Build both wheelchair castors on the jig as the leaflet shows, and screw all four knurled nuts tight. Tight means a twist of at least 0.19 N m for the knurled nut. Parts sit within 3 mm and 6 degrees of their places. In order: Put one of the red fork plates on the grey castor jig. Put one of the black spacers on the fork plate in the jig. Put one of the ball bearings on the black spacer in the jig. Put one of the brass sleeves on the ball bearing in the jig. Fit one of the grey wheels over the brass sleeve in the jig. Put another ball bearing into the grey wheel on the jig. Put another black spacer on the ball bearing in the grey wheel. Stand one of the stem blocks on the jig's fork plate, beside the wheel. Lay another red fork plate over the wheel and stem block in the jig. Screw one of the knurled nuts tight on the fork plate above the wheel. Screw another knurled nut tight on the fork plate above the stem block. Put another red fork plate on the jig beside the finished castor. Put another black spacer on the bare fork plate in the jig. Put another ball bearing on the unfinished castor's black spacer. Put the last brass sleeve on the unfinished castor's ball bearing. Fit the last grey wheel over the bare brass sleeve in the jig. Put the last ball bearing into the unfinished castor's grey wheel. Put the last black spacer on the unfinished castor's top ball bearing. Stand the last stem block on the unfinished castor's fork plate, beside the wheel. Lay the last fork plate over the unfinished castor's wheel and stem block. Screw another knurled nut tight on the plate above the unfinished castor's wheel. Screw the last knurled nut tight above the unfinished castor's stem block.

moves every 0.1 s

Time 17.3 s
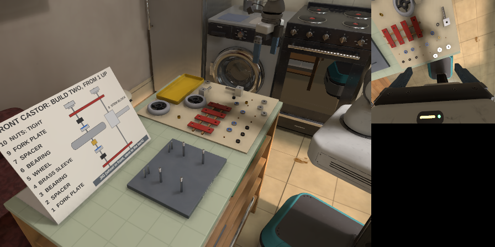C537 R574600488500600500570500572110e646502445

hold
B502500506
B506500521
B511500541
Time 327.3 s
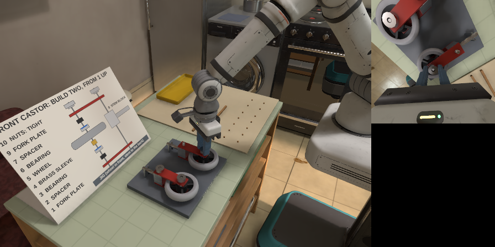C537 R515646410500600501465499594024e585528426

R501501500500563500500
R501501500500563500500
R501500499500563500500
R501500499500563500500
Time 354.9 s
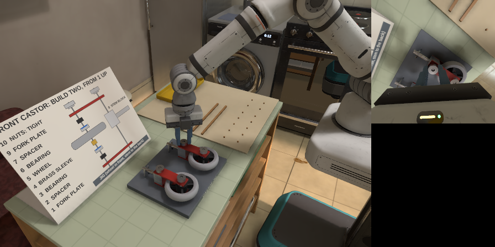C537 R499646420500600500600500506025e576536431

R501501499499563500500
R501501499500563500500
R501501499500563500500
R501501500500559500500
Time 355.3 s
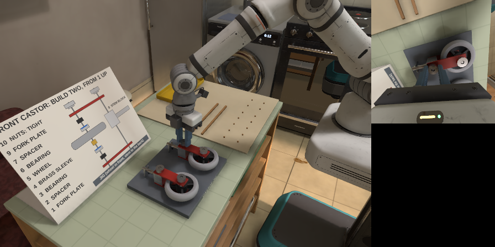C537 R499646420500600500568500426025e576536431

R501501500500538500500
R501501500500516500500
hold
hold
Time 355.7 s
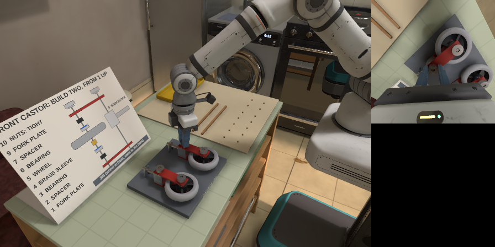C537 R499646420500600500538500408025e576536431

R500500500500500500500
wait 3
R500500500500497500515
R500500500500491500510
R500500500500472500500
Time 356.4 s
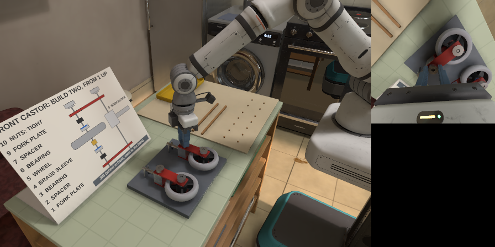C537 R499646420500600500543500410028e576536431

R500500500500452500500
R501500500500440500500
R501500500500438500500
R500500500500438500500
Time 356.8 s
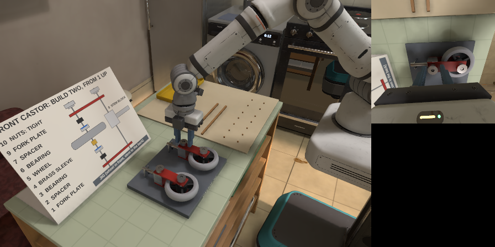C537 R500646420500600500593500463035e576536431

R500500500500438500500
R500500500500438500500
R500500499500438500500
R500499499500437500500
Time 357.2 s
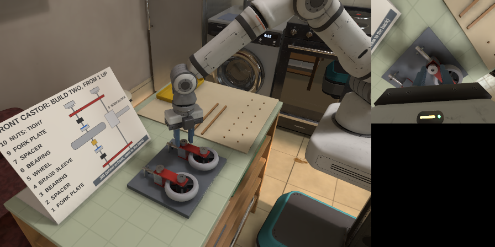C537 R500646420500600500588500548035e576536431

R500500500500437500500
R500500500500438500500
R500500500500438500500
R500500500500438500500
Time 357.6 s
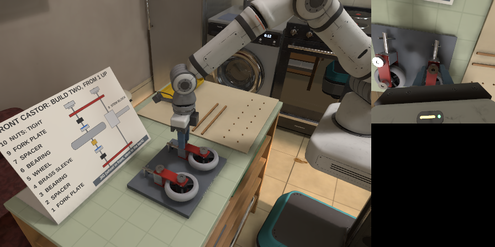C537 R500646420500600500519500598035e576536431

R500499500500438500500
R500499500500438500500
R500499500500437501500
R501500500500437501500
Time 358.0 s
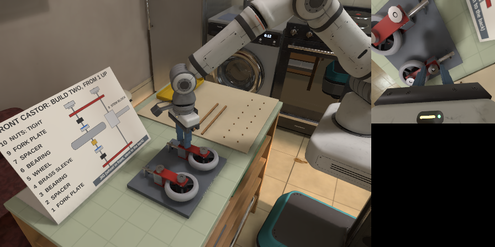C537 R499646420500600500437500577035e576536431

R501500500500438501500
R500500500501438500500
R500500500501438500500
R500500499500438500500
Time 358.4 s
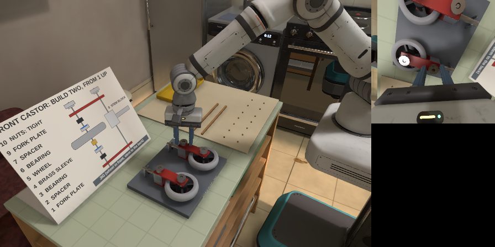C537 R499646420500600500400500501035e576536431

R500500499500438500500
R500499500500438500500
R500500501500437500500
R500500501500437500500
